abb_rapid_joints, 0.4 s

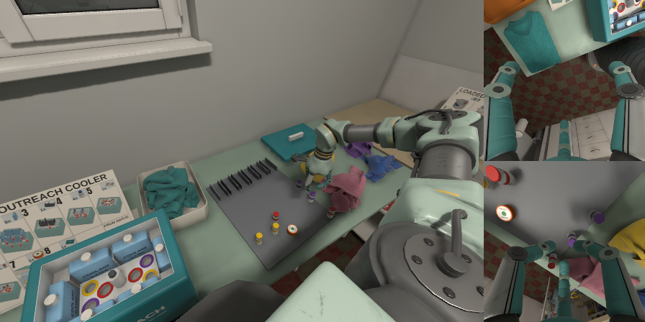R joints 90 84 -118 85 -107 72 -116, 349 -607 128, 0 1 -100, 11 -99 -1, 33, tips 0 -24 147, 21 12 147, -21 12 147. L joints -14 133 16 85 -85 111 -119, 412 464 542, 0 0 -100, 0 -100 0, 142, tips 0 82 147, 71 -41 147, -71 -41 147. Torso joints 488. Base. Head -38 41. Camera 91 -53 731, 59 -46 -66, -62 -79 0
T_ROB_R: MoveAbsJ [89.6,84.4,-118.4,85.2,-107.1,72.1,-116.3], vmax, fine, tool0;
T_ROB_R: g_MoveTo 32.7;
T_ROB_R: Set_thumb [0.0,-24.4,146.6];
T_ROB_R: Set_index [21.2,12.4,146.9];
T_ROB_R: Set_middle [-20.9,11.9,146.7];
T_ROB_L: MoveAbsJ [-14.1,132.8,16.4,85.1,-84.8,111.3,-118.8], vmax, fine, tool0;
T_ROB_L: g_MoveTo 142.1;
T_ROB_L: Set_thumb [0.0,82.0,146.6];
T_ROB_L: Set_index [71.1,-41.0,146.5];
T_ROB_L: Set_middle [-71.1,-41.0,146.5];
Set_torso [488.0];
Set_base [0.0,0.0,0.0];
Set_head [-38.1,41.2];

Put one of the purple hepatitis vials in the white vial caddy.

T_ROB_R: MoveAbsJ [83.1,81.3,-119.2,75.7,-98.9,64.3,-124.1], vmax, fine, tool0;
T_ROB_R: g_MoveTo 33.0;
T_ROB_R: Set_thumb [0.0,-24.0,146.9];
T_ROB_R: Set_index [20.9,11.8,147.0];
T_ROB_R: Set_middle [-21.2,12.2,146.8];
Set_head [-37.9,41.2];
